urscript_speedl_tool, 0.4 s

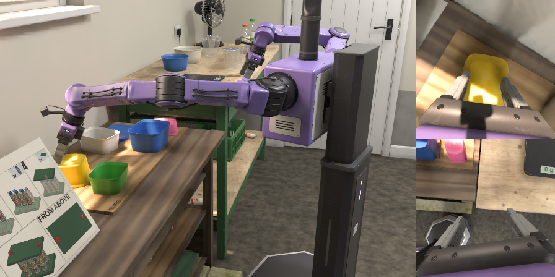R 152 429 1909, -39 91 16, 2 -16 99, 94. L -494 563 1364, -40 91 -4, -9 0 100, 70. Base. Camera 1411, 0 35 94, 100 1 0

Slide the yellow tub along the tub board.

speedl(in_tool([0.000, 0.000, 0.000, 0.00, 0.00, 0.00]), a=5) # right
rq_move(0) # right
speedl(in_tool([-0.002, -0.004, 0.011, 0.01, 0.00, -0.01]), a=5) # left
rq_move(66) # left
set_base([0.000, 0.000, 0.000])
